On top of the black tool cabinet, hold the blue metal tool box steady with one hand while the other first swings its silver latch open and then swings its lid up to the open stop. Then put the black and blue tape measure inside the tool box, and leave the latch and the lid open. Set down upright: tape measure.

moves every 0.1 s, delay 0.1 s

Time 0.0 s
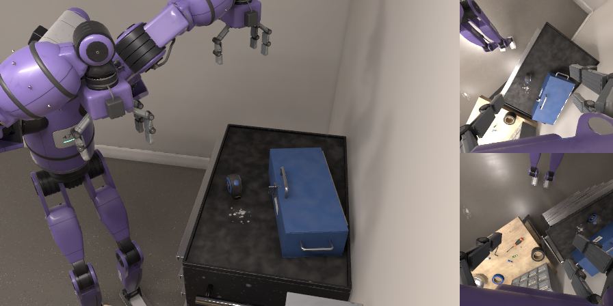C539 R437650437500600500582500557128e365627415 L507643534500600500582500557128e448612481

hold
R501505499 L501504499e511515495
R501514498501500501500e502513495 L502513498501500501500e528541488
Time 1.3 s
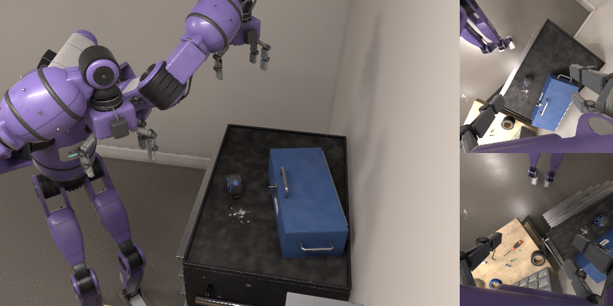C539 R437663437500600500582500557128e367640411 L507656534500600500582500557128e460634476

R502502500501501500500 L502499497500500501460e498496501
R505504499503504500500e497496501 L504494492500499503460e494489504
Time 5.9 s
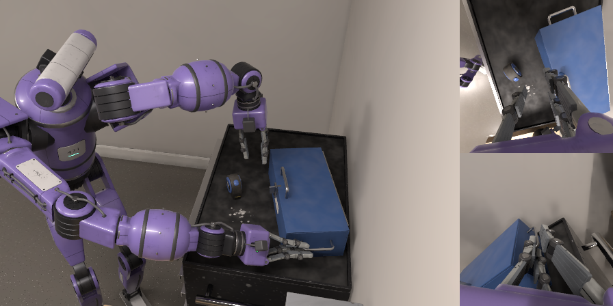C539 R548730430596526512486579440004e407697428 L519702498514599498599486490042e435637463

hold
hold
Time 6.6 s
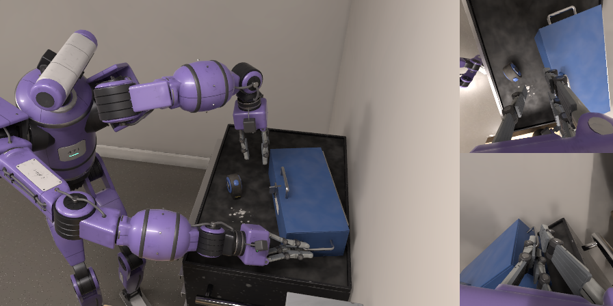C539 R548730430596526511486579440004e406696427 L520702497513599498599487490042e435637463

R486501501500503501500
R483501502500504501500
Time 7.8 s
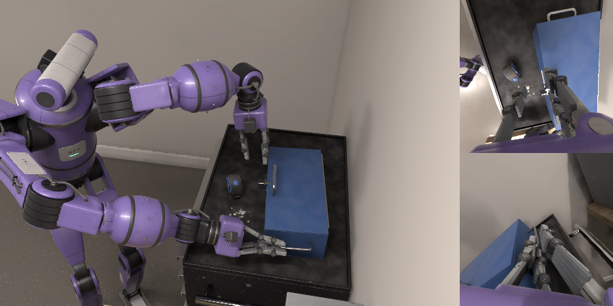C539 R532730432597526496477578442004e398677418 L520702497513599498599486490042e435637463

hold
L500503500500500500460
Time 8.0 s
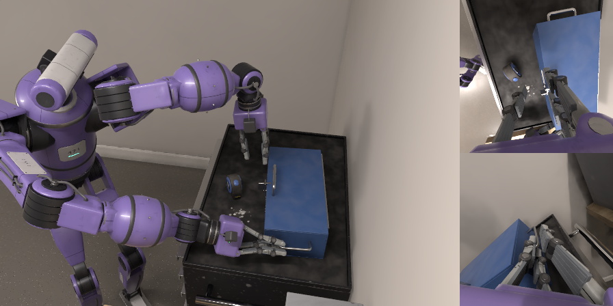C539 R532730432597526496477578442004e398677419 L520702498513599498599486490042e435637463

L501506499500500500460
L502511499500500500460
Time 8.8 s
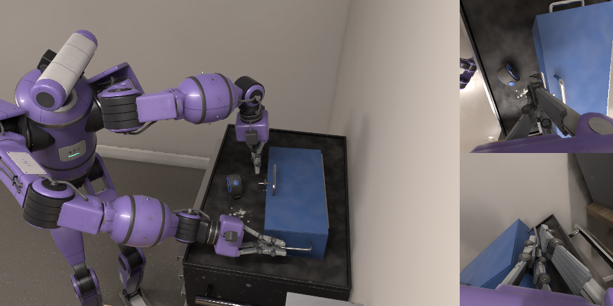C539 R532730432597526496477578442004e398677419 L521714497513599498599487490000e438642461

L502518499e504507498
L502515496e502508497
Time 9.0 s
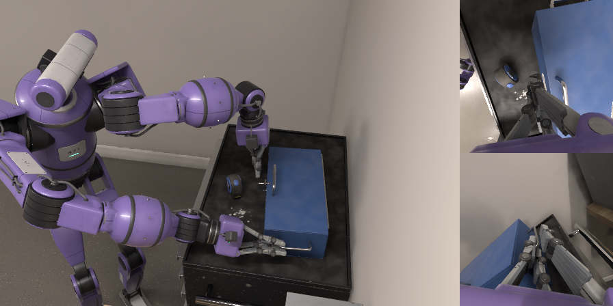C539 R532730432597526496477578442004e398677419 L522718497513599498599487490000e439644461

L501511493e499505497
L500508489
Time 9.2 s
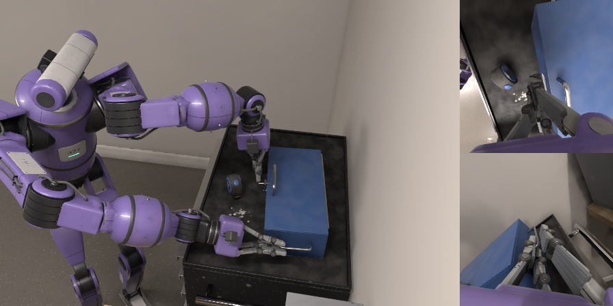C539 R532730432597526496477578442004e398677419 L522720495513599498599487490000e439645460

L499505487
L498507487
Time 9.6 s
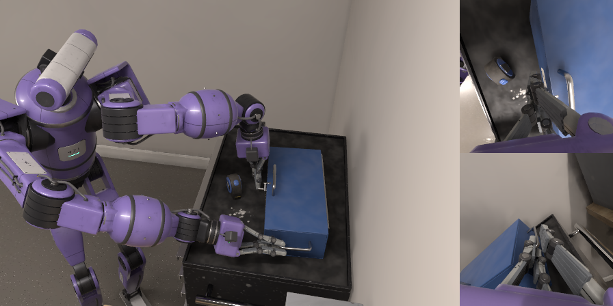C539 R532730432597526496477578442004e398677419 L521724490513599498599487491000e437648458

L500513494
L499513497
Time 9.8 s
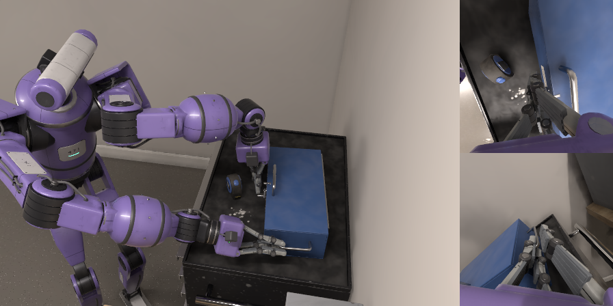C539 R532730432597526496477578442004e398677419 L522726489513599498599486490000e437650458

L499512499
L500508500
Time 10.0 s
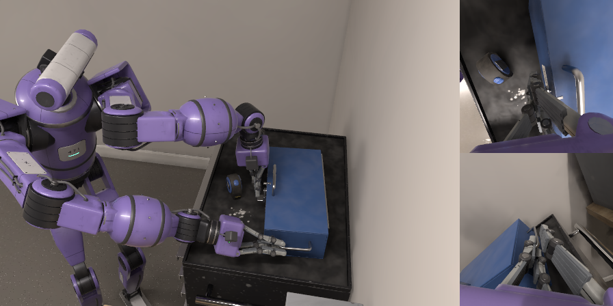C539 R532730432597526496477578442004e398677419 L521728488514599498599486491000e437651457

hold
L499500500
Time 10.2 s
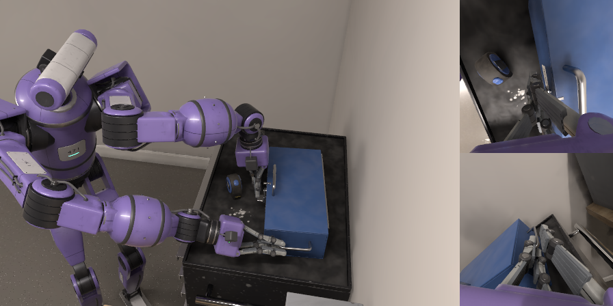C539 R532730432597526496477578442004e398677419 L521729488514599497599486491000e437651457

L499493500
L499482500
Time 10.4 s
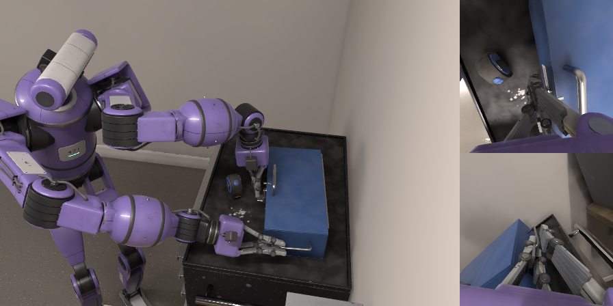C539 R532730432597526496477578442004e398677419 L521728488513599498599486491000e437650457

L498471500501500500500
L498463499e492481506
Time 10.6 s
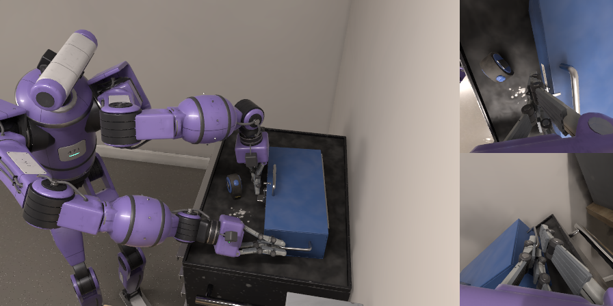C539 R532730432597526496477578442004e398677419 L521721488513599498599486490000e435648458

L501460499500500500536e495477509
L507465500497500500500
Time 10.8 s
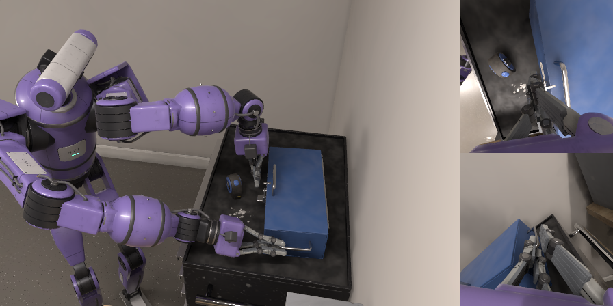C539 R532730432597526496477578442004e398677419 L521713488514599498599486491000e434643460

L514473500493501501500
L521483499489502501500
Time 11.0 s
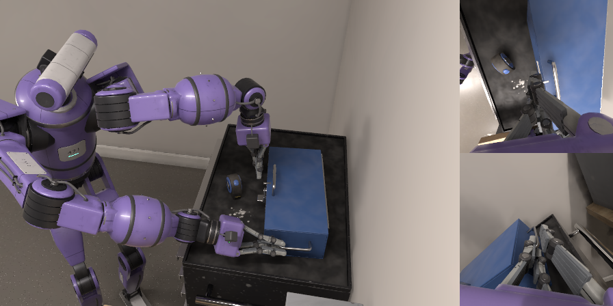C539 R532730432597526496477578442004e398677419 L523706488513599494599486491000e436639463

L525492499487502501500
L521502499490501501500
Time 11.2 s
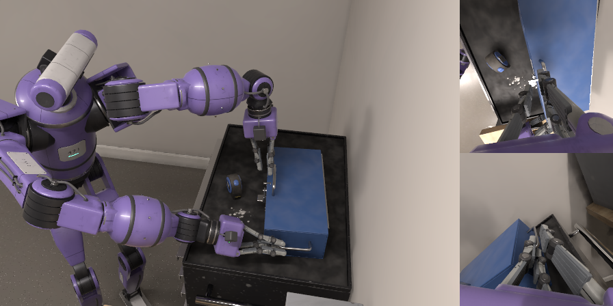C539 R532730432597526496477578442004e398677419 L529704488512598484599486490036e443635467

L515510499493501501500
R499501500 L508518498
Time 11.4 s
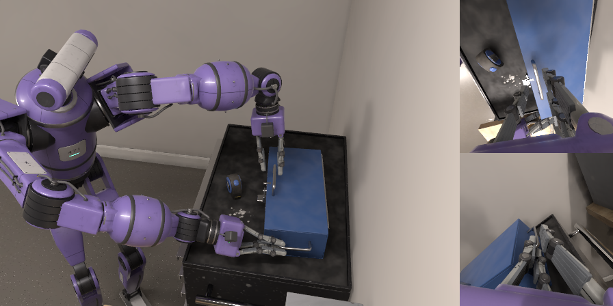C539 R532730432597526496477578442004e398677418 L532706488511597479599487490036e448635469

L504521499
L502518500
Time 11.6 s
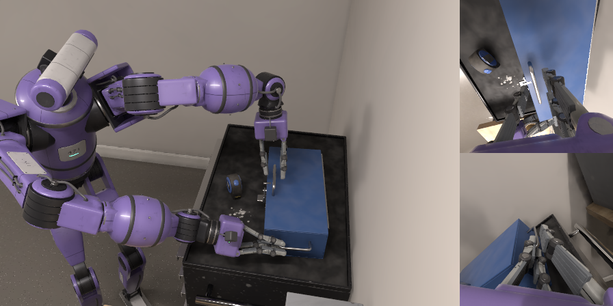C539 R532730432597526496477578442004e398677418 L533711487511597478599487490036e450637469

L502512500
L501506500
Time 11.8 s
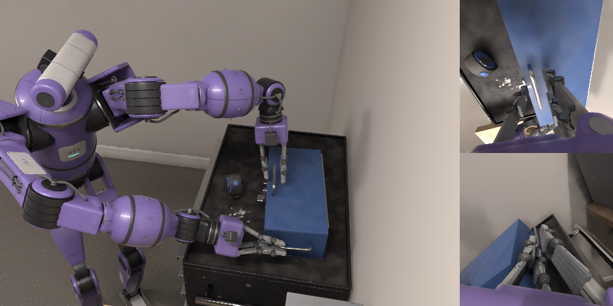C539 R532730432597526496477578442004e398677418 L534714487511597478599487490036e451638468

hold
hold
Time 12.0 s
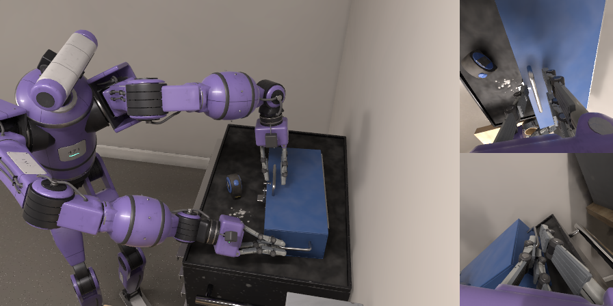C539 R532730432597526496477578442004e398677418 L534714487511597478599487490036e451638468

L499500499500500500471
hold
hold
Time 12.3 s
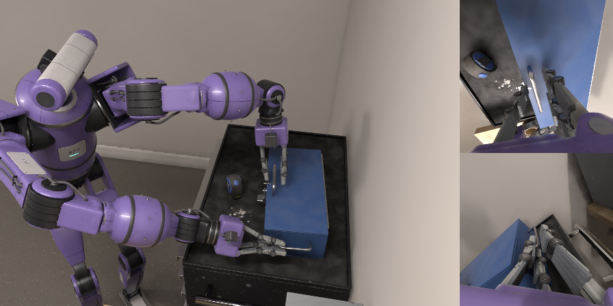C539 R532730432597526496477578442004e398677418 L534714487511597478599487490036e451638468

hold
hold
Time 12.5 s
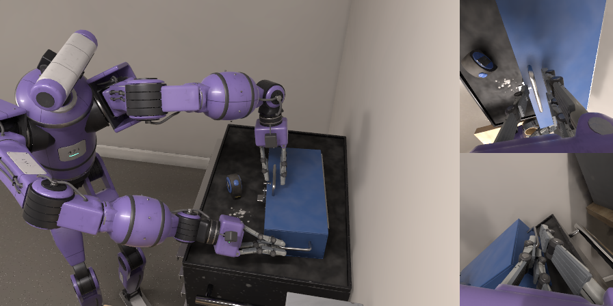C539 R532730432597526496477578442004e398677418 L534714487511597478599487490021e451638468

hold
hold
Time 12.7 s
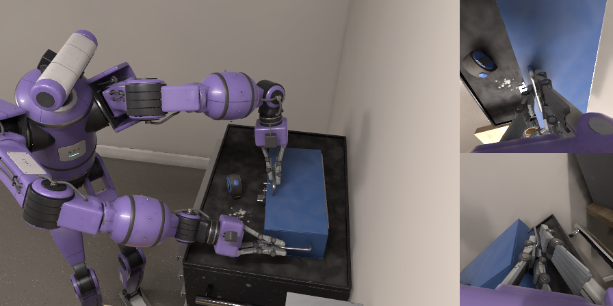C539 R532730432597526496477578442004e398677418 L534714487511597478599487490008e451638468

hold
L501498500
L502493499
L505486499
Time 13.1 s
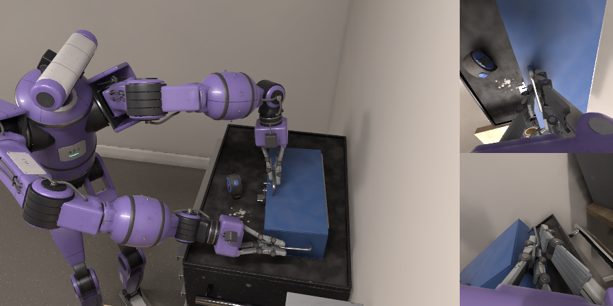C539 R532730432597526496477578442004e398677418 L534714487511597478599487490008e451638469

L509477499499500499500e503488509
L515470498498500499500
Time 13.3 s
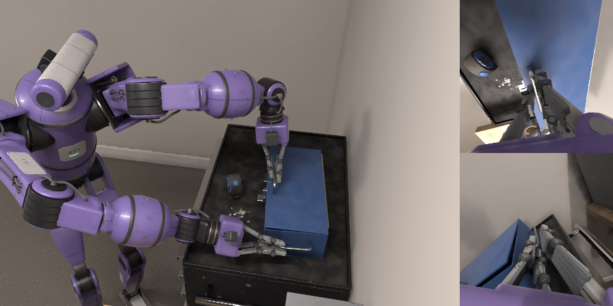C539 R532730432597526496477578442004e398677419 L535710487510597478599487490008e451636470

L521466498496500500500
L526467497496500500500
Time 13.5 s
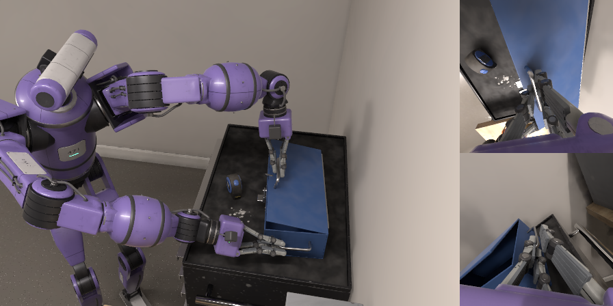C539 R532730432597526496477578442004e398677419 L538703487510597476599487490008e454633474

L531470497495500500500
L535473496495500499500
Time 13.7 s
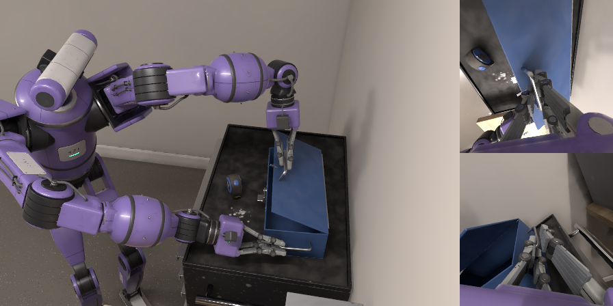C539 R532730432597526496477578442004e398677419 L543696486510596473599487490008e459631478

L538478496495500499500
L540483496495500500500
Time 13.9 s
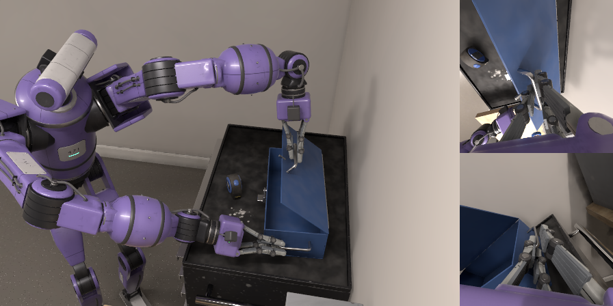C539 R532730432597526496477578442004e398677418 L551690485509595470599487489008e466631484

L542488496495500500500
L543492496495499499500
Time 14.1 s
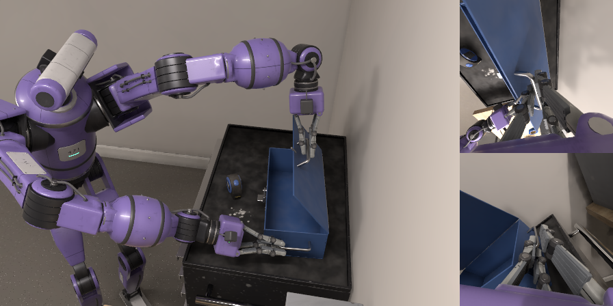C539 R532730432597526496477578442004e398677418 L559686485508594466599487489008e474633490

R500501500 L540497496496499499500
L536501497497499499500
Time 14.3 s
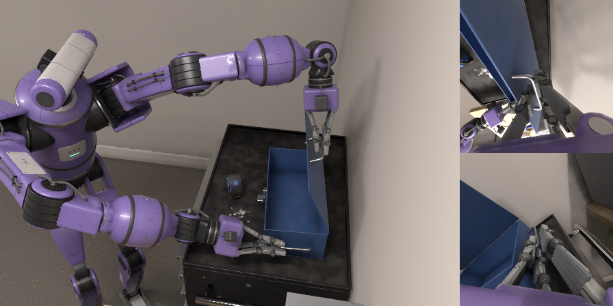C539 R532730432597526496477578442004e398677418 L568685484508593464599487489008e482637497

L531503497497499499500
L525504498
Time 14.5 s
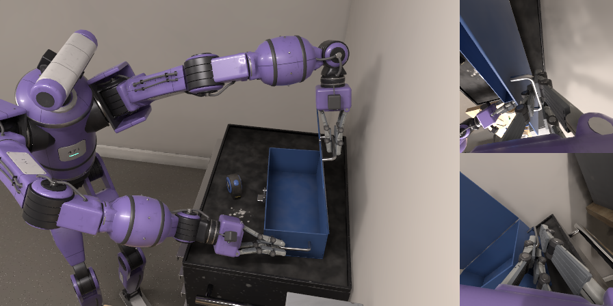C539 R532730432597526496477578442004e398677418 L575685483508592462599487489008e489642504

L518504499
L511503499
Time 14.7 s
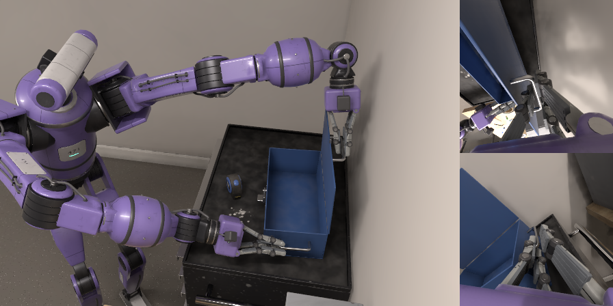C539 R532730432597526496477578442004e398677418 L580686482508592461599487489008e493646509

L506501500
hold
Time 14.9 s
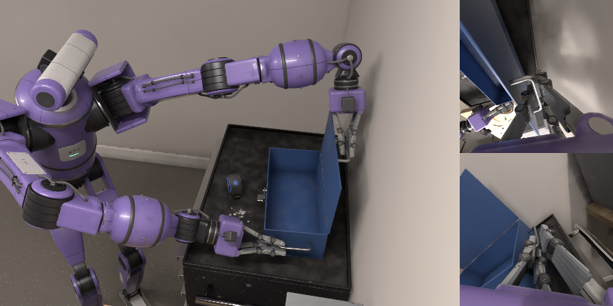C539 R532730432597526496477578442004e398677418 L582686482508592461599487489008e494648511

hold
hold
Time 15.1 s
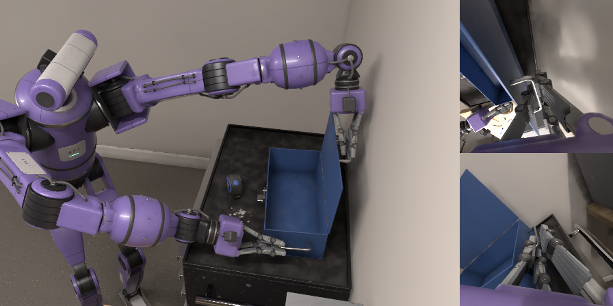C539 R532730432597526496477578442004e398677418 L582686482508592461598486489008e494648511

L501500501500499500509
hold
L501500501
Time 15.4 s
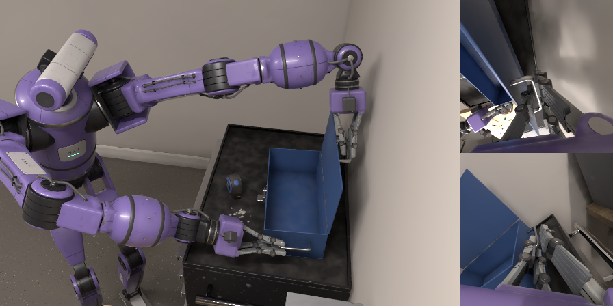C539 R532730432597526496477578442004e398677418 L582686482508592461598486489008e495648511

hold
L501500500
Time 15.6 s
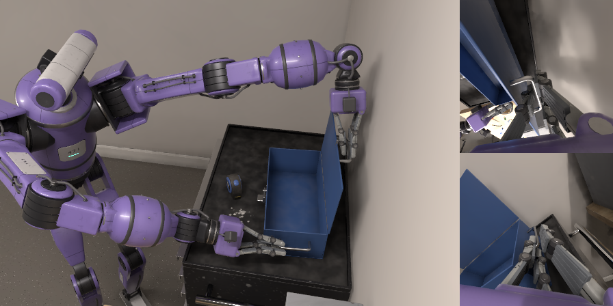C539 R532730432597526496477578442004e398677418 L582686482508592461599486490015e495648512

hold
hold
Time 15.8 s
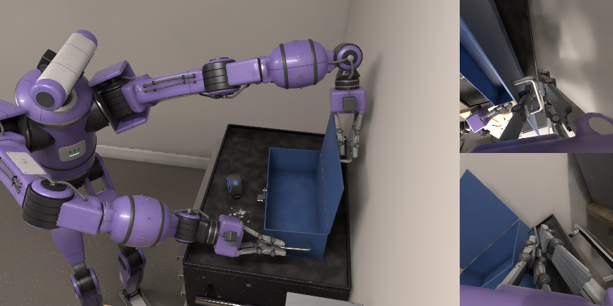C539 R532730432597526496477578442004e398677418 L582686482509592461599486490017e495648512

L501499500
L501496501
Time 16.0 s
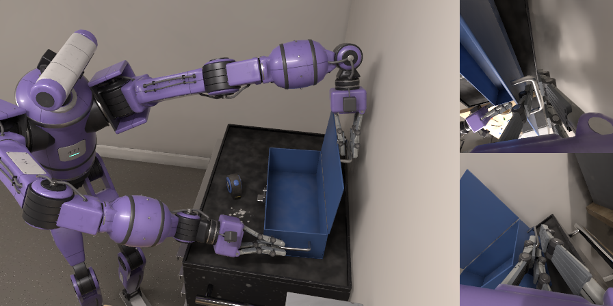C539 R532730432597526496477578442004e398677418 L582686482509592461599486490017e495648512

L500490504
L498483507501500499500
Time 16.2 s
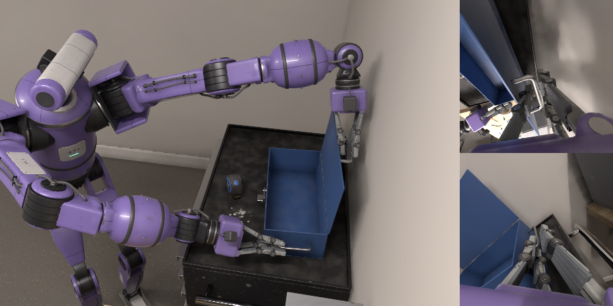C539 R532730432597526496477578442004e398677418 L582685483509592461599486490017e495648514

L494478510502499496500
L490476511504499494492
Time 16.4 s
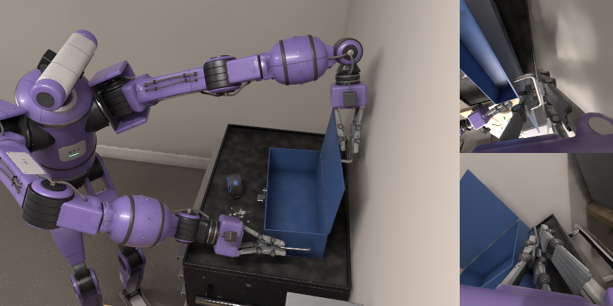C539 R532730432597526496477578442004e398677418 L582681485510592462598485490017e493643512

L484480512505499491500
L481487514506498490500e457467460
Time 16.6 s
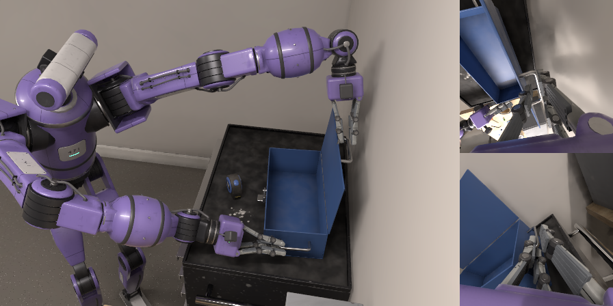C539 R532730432597526496477578442004e398677418 L579675487516592464598480491017e485636504

L475494515507498490500
L472500516507498490500
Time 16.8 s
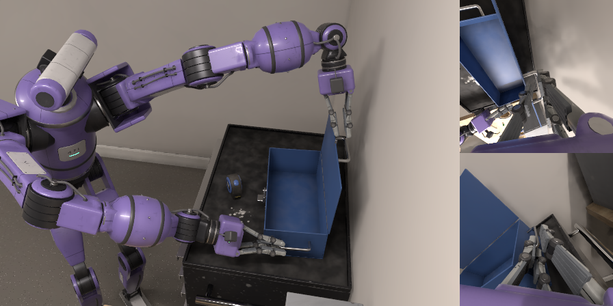C539 R532730432597526496477578442004e398677418 L575673491524592468596472491009e475630496

L477503514506498492500
L484502510505499495500
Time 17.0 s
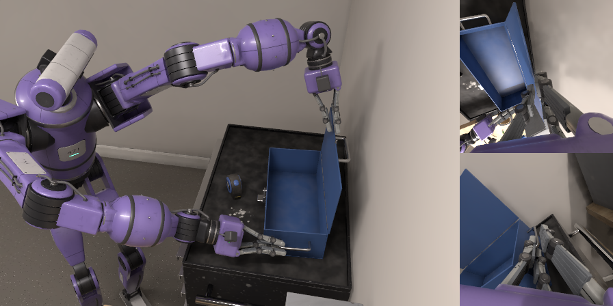C539 R532730432597526496477578442004e398677419 L568673494531591472593465492009e467627489

L492502506
hold
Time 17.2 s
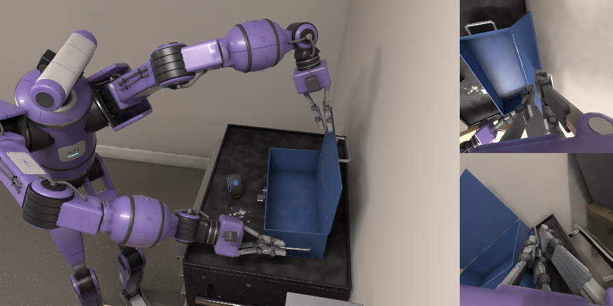C539 R532730432597526496477578442004e398677418 L566674496534590474592462491009e464626487

L500501500
hold
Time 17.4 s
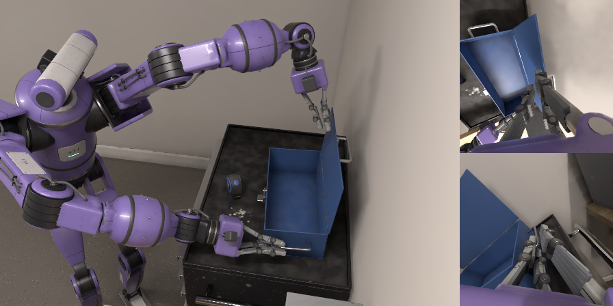C539 R532730432597526496477578442004e398677418 L565674496534591475592463491009e464626487

hold
hold
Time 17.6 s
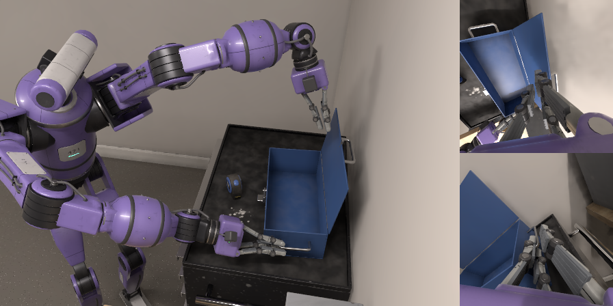C539 R532730432597526496477578442004e398677418 L565674496534591475592463491009e464626487

hold
R500501500500500500516 L494505500501499501540
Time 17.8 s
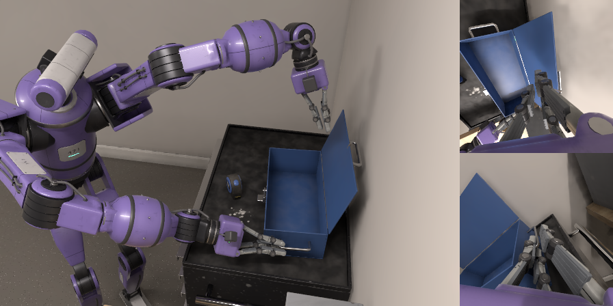C539 R532730432596526496477578442004e398677418 L565674496534591475592463491009e464626487

L487511501501497502540
R499500500 L476518502502495504540
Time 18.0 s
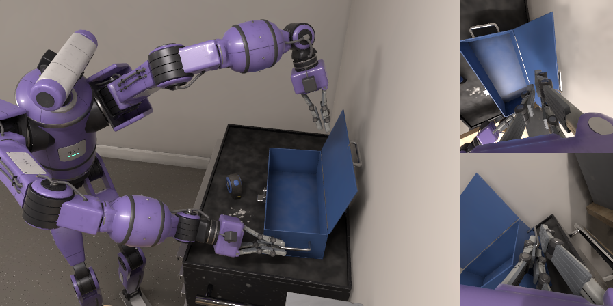C539 R532730432597526496477578442004e398677418 L564675496533591476593464491009e462627485

R497500500 L467525503503494506540
R492497499 L460531504504493508540
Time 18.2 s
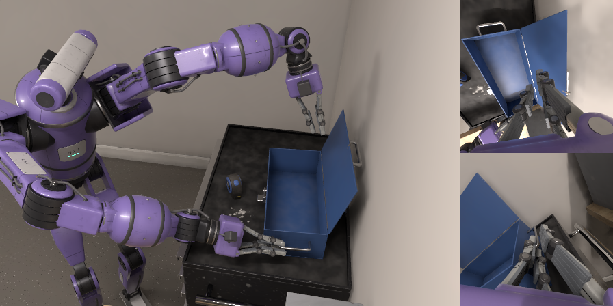C539 R531730432596526496477578442013e398677418 L558680497531593479594467495029e458628480

R487494498500500500530 L456534505504492509531e477508478
R479491496 L455535505504491509500
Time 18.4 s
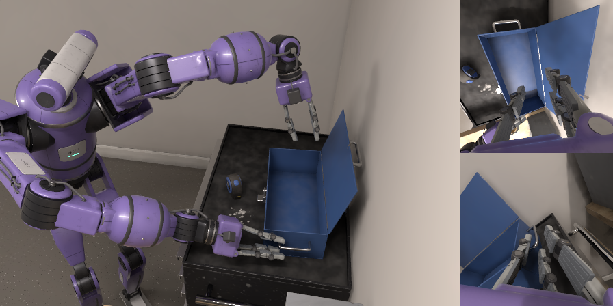C539 R529729431596526496477578442024e396675416 L549687498527595483596473499065e453630475

R473488494 L455535505504491509500
R468485489 L454536505504491510500
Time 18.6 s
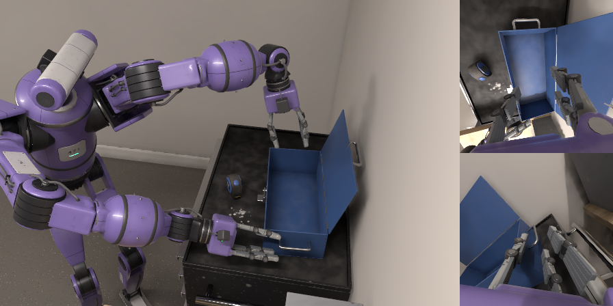C539 R524727431596526496477578442050e391672413 L539694499522597487597478506070e448633470

R466483486 L454535505504492510500
R467482486 L455535505504492510500e482515484
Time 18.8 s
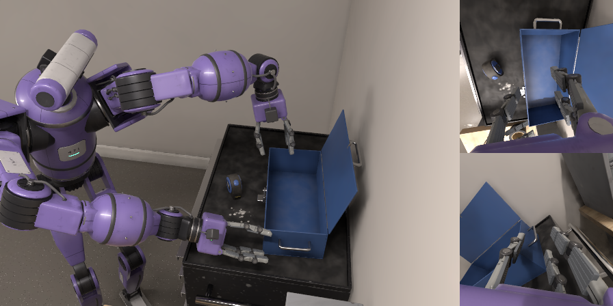C539 R517724428596526496476578442050e384668409 L529702500516598491598485512070e443636466

R470482487 L456534504504491509500e481515485
R477486490 L458532505504492509500e483516486
